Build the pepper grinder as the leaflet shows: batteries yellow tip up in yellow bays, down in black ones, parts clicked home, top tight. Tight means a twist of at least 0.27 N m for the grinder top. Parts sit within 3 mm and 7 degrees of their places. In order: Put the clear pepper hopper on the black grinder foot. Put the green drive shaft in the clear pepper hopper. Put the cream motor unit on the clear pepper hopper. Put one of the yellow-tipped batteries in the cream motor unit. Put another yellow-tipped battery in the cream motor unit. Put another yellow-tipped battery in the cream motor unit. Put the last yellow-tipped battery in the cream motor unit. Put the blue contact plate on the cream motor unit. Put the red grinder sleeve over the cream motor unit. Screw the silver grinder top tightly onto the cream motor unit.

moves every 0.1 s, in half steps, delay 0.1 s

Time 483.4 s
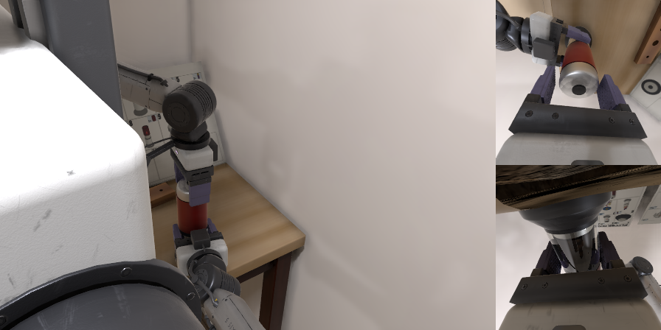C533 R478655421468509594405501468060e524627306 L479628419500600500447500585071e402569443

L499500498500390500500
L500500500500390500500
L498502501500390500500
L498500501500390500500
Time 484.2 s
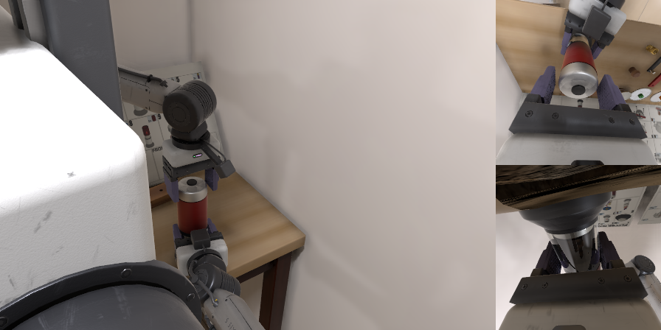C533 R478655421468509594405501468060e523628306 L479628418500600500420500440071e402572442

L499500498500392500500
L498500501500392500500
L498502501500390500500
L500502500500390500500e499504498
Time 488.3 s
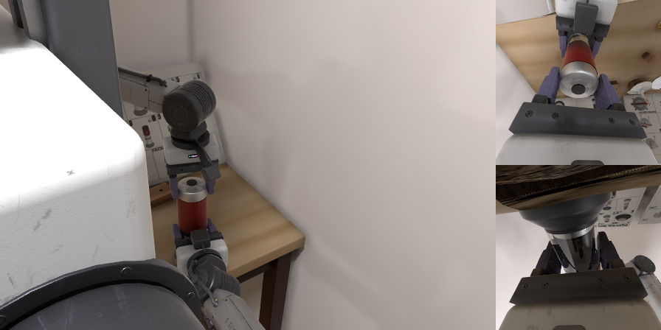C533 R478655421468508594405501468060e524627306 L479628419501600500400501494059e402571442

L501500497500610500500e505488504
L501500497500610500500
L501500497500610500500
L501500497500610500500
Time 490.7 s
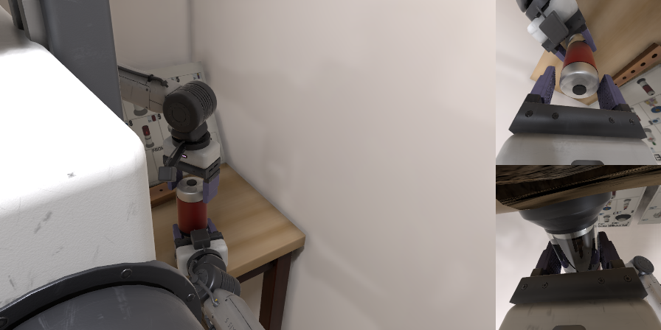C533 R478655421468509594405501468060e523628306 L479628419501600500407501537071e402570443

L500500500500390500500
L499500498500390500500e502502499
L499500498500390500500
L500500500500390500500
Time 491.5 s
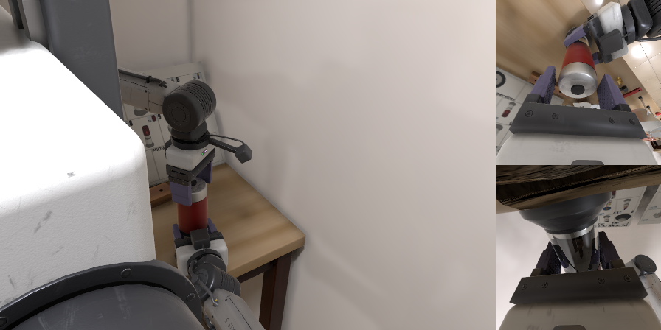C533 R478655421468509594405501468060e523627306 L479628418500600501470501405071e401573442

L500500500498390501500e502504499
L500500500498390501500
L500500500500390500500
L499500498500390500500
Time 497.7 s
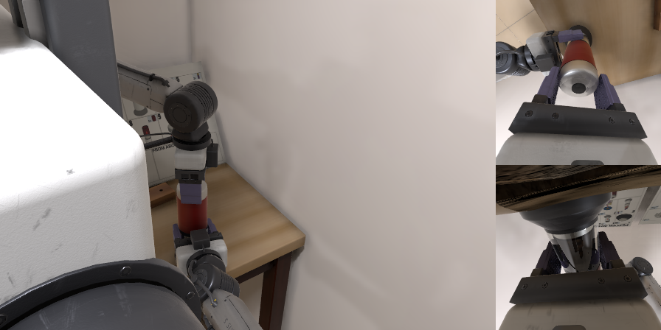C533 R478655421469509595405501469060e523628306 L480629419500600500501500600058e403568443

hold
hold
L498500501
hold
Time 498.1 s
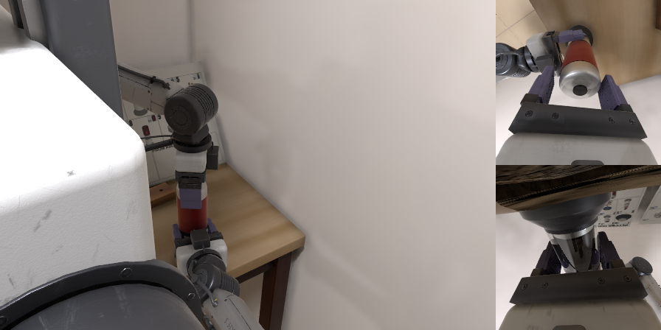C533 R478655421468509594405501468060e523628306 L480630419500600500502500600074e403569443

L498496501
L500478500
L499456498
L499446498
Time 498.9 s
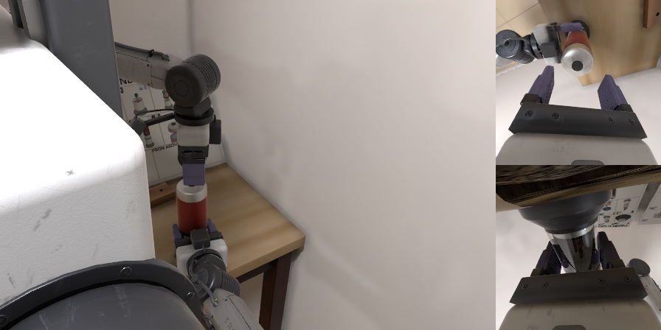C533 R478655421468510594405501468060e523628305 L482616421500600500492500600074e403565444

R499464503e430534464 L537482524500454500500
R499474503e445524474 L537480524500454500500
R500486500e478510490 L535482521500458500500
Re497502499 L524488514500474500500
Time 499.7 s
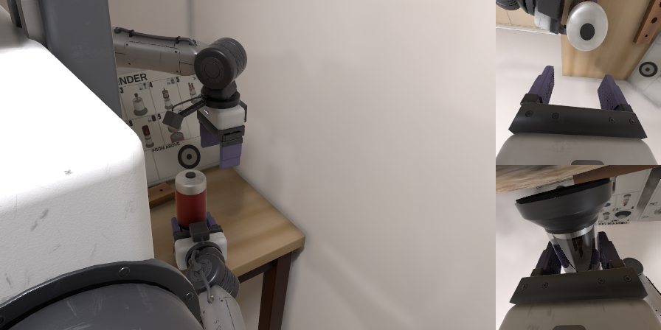C533 R478651421468510594405501468060e511634299 L492611426500600499452501588074e413565446

Re501500502
Re501500502
Re500500500
Re500500500
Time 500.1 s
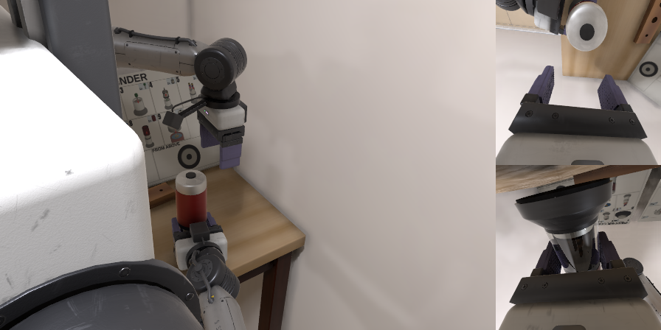C533 R478651421468510594405500468060e511634299 L492611426500600499452501588074e413565446

Re500500500
Re500500500
Re500500500
R499498503
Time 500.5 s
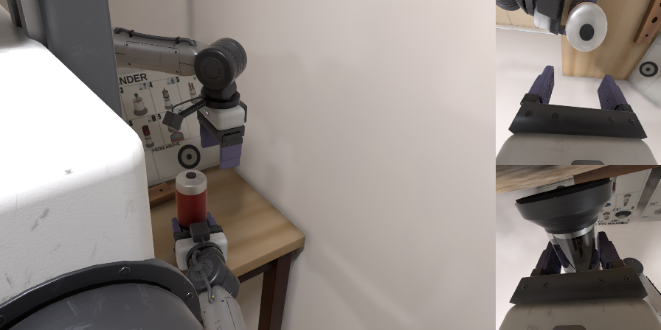C533 R478651421468510594405500468060e511634299 L492611426500600499452501588074e413565446

R498508504
R501520502
R507520500
R505512501
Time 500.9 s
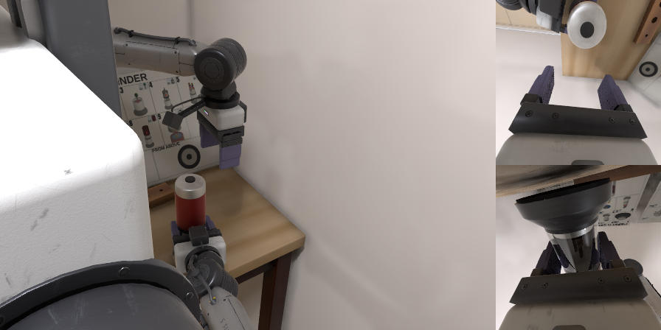C533 R478654421468509594405501468060e522629304 L492611426500600500452501588074e413565446

R498504501
R498502501502500499521
hold
R501498502
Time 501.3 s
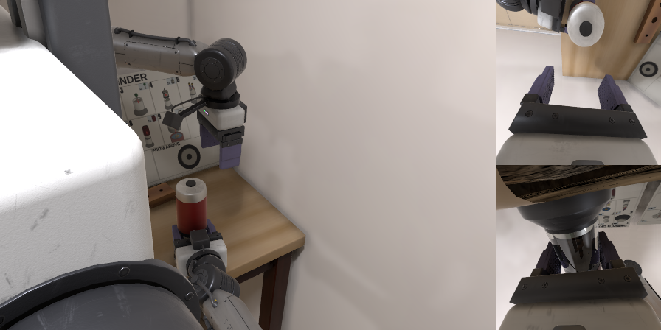C533 R478655421468509594405501468060e523628305 L492611426500600499452501588074e413565446

hold
R501498502500500500500
hold
hold
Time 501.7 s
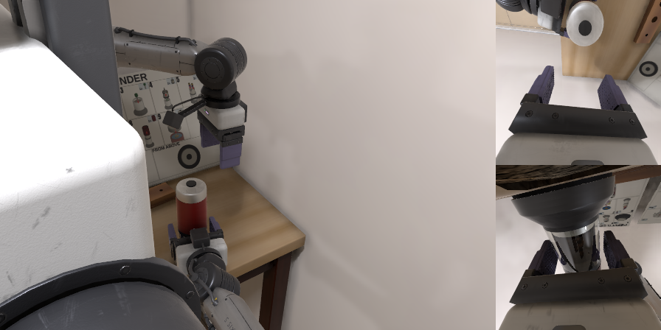C533 R478655421468509594405501468081e523628305 L492611426500600500452501588074e413565446

hold
R501502497 L500498500
R504500486 L500490500
R510496473 L500478500
R512492458e470544429 L500466500
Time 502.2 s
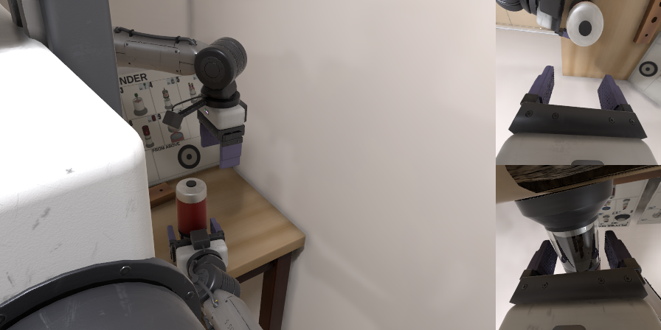C533 R479655419468509594405501468081e523630301 L492610426500600500452501588074e413564446

R515488447e429558407 L503458501
R520490439e428550405 L500454500
R525492439e460530419 L499456498
R526488441 L500464500
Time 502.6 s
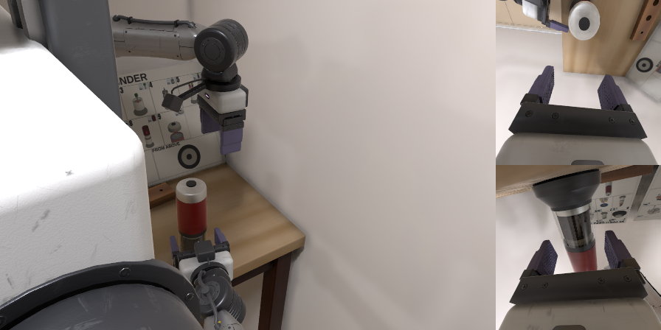C533 R482653408468510594405501467081e510640282 L492601426500600500452501588074e413561447

R520488444 L501474502
R512490453 L498488501
R510492466 L500496500
hold
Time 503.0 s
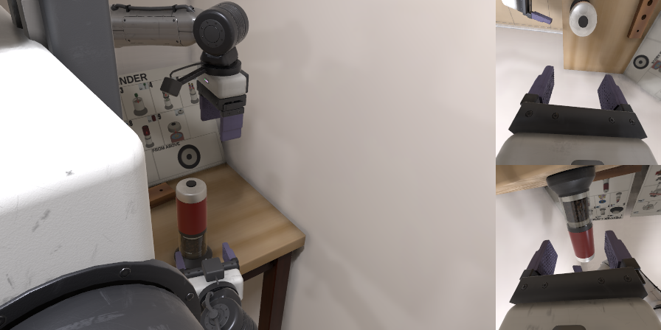C533 R486651396468509594405501468081e509642271 L492596426500600500452501588074e414560447

R502498496
hold
hold
hold
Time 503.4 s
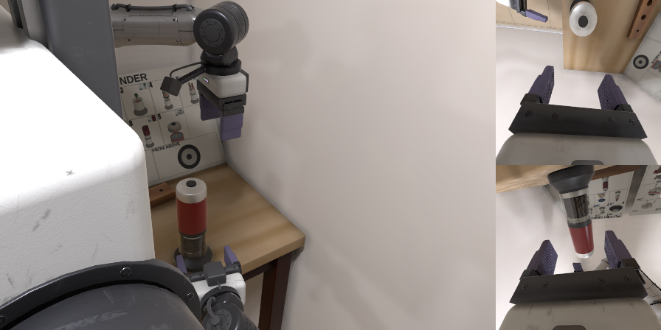C533 R487650395468509594405501468081e509642270 L492596426500600500452501588074e414560447

hold
hold
hold
hold
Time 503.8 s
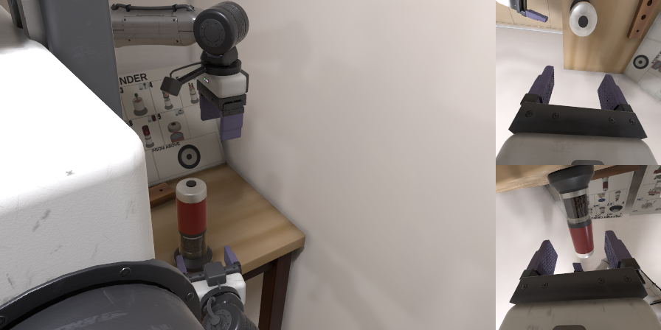C533 R487650395468509594405501468081e509642271 L492596426500600500452501588074e414560447

hold
hold
hold
hold
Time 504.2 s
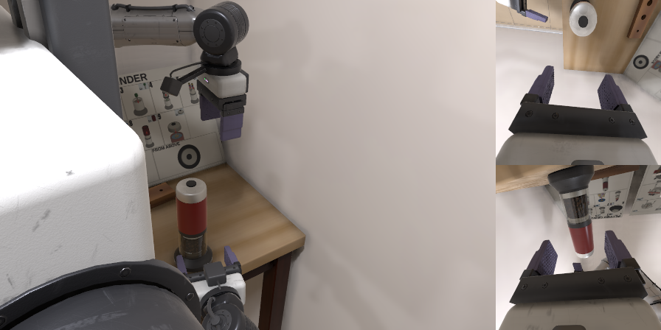C533 R487650395468509594405501468081e509642271 L492596426500600500452501588074e414560447

done
